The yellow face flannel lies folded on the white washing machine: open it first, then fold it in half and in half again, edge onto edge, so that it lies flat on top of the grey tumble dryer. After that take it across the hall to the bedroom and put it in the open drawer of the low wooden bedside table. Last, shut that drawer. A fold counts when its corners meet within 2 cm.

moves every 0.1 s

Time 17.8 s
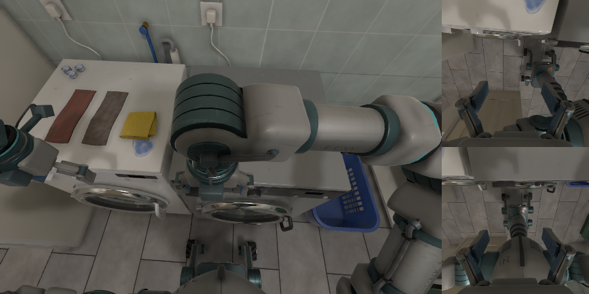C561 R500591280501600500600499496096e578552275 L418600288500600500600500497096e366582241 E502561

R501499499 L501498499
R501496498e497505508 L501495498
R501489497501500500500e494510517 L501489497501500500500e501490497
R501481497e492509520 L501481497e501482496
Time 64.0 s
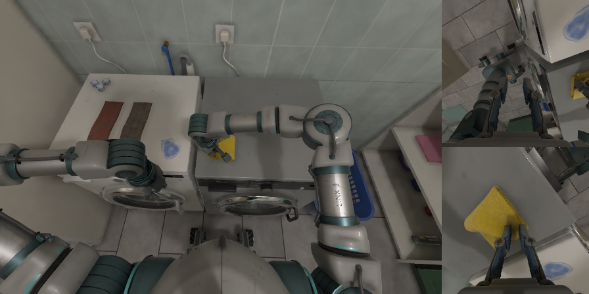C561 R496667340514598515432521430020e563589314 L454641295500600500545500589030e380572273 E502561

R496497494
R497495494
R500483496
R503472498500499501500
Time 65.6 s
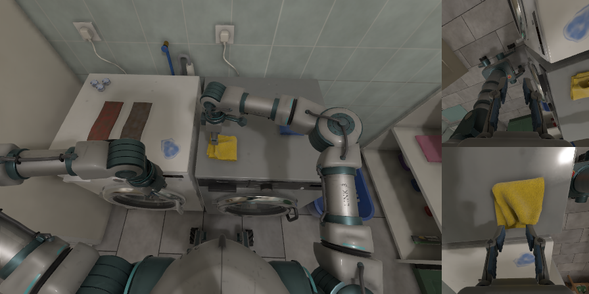C561 R498656352500600502491502400041e570594314 L454641295500600500545500589030e380572273 E502561

R503498505498490501500
hold
hold
R501498499500500500500
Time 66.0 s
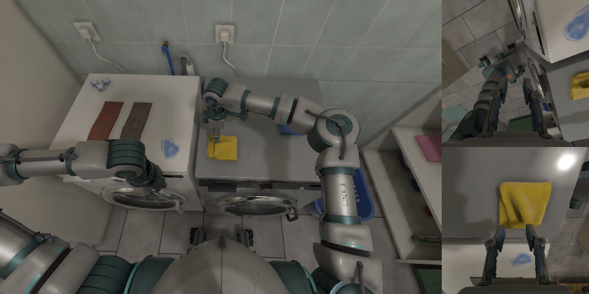C561 R499656353499600500500500400041e570595315 L454641294500600500545500589030e380572273 E502561

hold
hold
hold
R502501496500500500480
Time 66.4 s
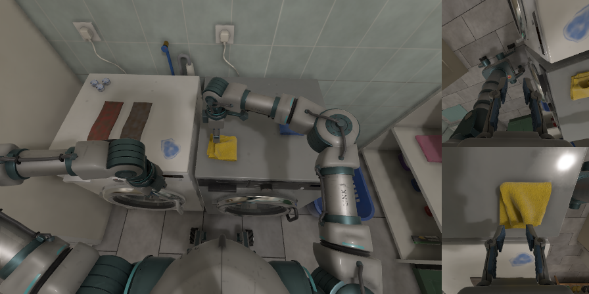C561 R499656353499600499500499400041e570595314 L454641294500600500545500589030e380572273 E502561

R503504494500500500460e501501500
R504507494e501500500
R504507495e501503501
R503512497
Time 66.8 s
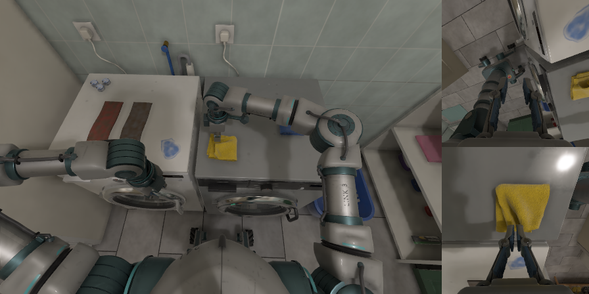C561 R500658351500600499500499400000e571595314 L454641294500600500545500589030e380572273 E502561

R502516500
R500515503
R498511507
R497506511
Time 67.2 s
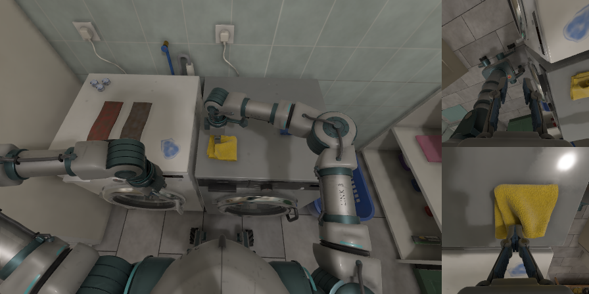C561 R500665353499600499500499400000e570599315 L454641294500600500545500589030e379572273 E502561

R497501514
R497499516
R497498517
R498496516
